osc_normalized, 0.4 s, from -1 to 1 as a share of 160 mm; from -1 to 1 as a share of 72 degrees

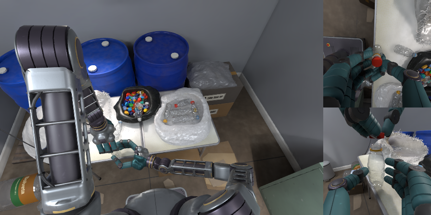R 520 226 83, 45 89 -12, 89 -45 0, 58, tips 0 -45 231, 37 39 234, 0 41 234, -37 39 234. L 528 242 222, 0 0 -100, 100 5 0, 37, tips 0 33 232, 37 -26 234, 0 -32 235, -37 -26 234. Camera 48 -11 1223, 57 -9 -81, -15 -99 0

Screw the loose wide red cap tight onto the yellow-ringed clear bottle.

[0.000, 0.000, 0.000, 0.000, 0.000, 0.000, 0.58, 0.000, 0.000, 0.000, 0.000, -0.013, -0.006, 0.000, 0.000, 0.000, 0.000, 0.000, 0.000, 0.000, 0.011, -0.124, 0.000, 0.000, 0.000, 0.78, 0.000, 0.000, 0.000, 0.000, 0.000, 0.000, 0.000, 0.000, 0.000, 0.000, 0.000, 0.000]
